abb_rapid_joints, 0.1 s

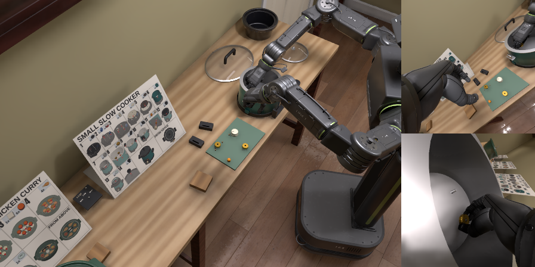R joints 96 44 -114 97 81 -31 -8, 585 -136 65, 25 -13 -96, 46 89 0, 18, tips 15 23 104, 19 56 105, 5 52 104, -8 36 47, -18 36 43. L joints 129 50 -112 94 107 -61 13, 563 197 320, -1 -1 -100, -87 49 0, 20, tips 13 -17 104, 13 -62 105, 6 -37 62, -9 -34 55, -19 -34 49. Torso joints 733. Base. Camera 569 1144 1399, 12 -59 -80, -98 -19 0
T_ROB_R: MoveAbsJ [96.4,43.5,-113.8,96.7,80.7,-31.1,-8.3], vmax, fine, tool0;
T_ROB_R: g_MoveTo 18.0;
T_ROB_R: Set_thumb [15.2,23.4,104.2];
T_ROB_R: Set_index [18.9,55.6,104.8];
T_ROB_R: Set_middle [4.5,52.4,104.1];
T_ROB_R: Set_ring [-8.5,35.8,46.6];
T_ROB_R: Set_little [-18.3,35.5,42.9];
T_ROB_L: MoveAbsJ [128.9,49.8,-112.2,94.3,107.1,-60.5,13.2], vmax, fine, tool0;
T_ROB_L: g_MoveTo 19.7;
T_ROB_L: Set_thumb [12.9,-16.9,104.0];
T_ROB_L: Set_index [13.0,-61.7,105.3];
T_ROB_L: Set_middle [5.6,-36.7,62.0];
T_ROB_L: Set_ring [-8.6,-34.0,55.4];
T_ROB_L: Set_little [-18.6,-33.6,49.3];
Set_torso [732.5];
Set_base [0.0,0.0,0.0];

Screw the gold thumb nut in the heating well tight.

T_ROB_R: MoveAbsJ [96.5,43.5,-113.8,96.9,80.2,-31.2,-7.5], vmax, fine, tool0;
T_ROB_R: g_MoveTo 18.7;
T_ROB_R: Set_thumb [16.2,22.5,104.2];
T_ROB_R: Set_index [18.9,56.6,104.8];
T_ROB_R: Set_middle [4.9,52.8,104.1];
T_ROB_R: Set_ring [-8.9,35.3,46.9];
T_ROB_R: Set_little [-17.9,35.1,42.9];
T_ROB_L: MoveAbsJ [129.0,49.9,-112.2,94.3,107.1,-60.5,13.2], vmax, fine, tool0;
T_ROB_L: g_MoveTo 19.6;
T_ROB_L: Set_thumb [13.5,-16.3,104.0];
T_ROB_L: Set_index [13.8,-61.3,105.3];
T_ROB_L: Set_middle [5.7,-36.7,62.1];
T_ROB_L: Set_little [-18.5,-33.6,49.4];
Set_base [0.1,0.0,0.0];
